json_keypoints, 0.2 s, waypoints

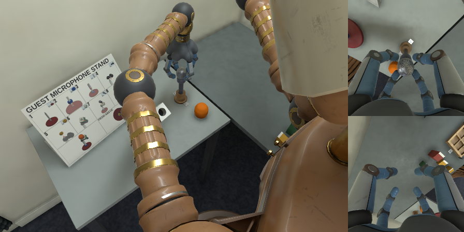R 120 -760 268, 0 0 -100, 31 95 0, 70, tips 0 -45 179, 45 0 179, 0 45 179, -45 0 179. L 630 -375 186, 0 0 -100, 95 -30 0, 57, tips 0 38 178, 39 0 179, 0 -39 179, -36 0 179. Camera 103 276 973, 39 -45 -80, -75 -66 0
{"right": {"points": [119.9, -760.7, 387.8, 106.2, -803.1, 267.7, 133.9, -717.7, 267.9], "thumb": [0.0, -44.9, 178.6], "index": [44.7, 0.3, 178.8], "middle": [0.4, 44.6, 179.3], "ring": [-45.0, -0.2, 179.2]}, "left": {"points": [629.7, -375.2, 306.4, 666.9, -387.0, 186.5, 593.0, -364.0, 186.3], "thumb": [0.0, 38.0, 178.5], "index": [39.3, -0.1, 178.5], "middle": [-0.3, -39.0, 178.6], "ring": [-36.3, 0.4, 179.0]}}

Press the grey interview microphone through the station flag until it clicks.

{"right": {"points": [119.9, -760.8, 387.7, 106.2, -803.3, 267.6, 134.0, -717.7, 267.9], "thumb": [0.0, -45.2, 178.8], "index": [44.4, 0.3, 178.7], "middle": [0.4, 44.7, 179.2], "ring": [-44.7, -0.2, 179.0]}, "left": {"points": [629.6, -375.2, 306.4, 663.5, -385.9, 186.5, 596.3, -365.0, 186.3], "thumb": [0.0, 34.0, 178.5], "index": [35.3, -0.1, 178.5], "middle": [-0.3, -35.0, 178.6], "ring": [-31.3, 0.4, 179.0]}}
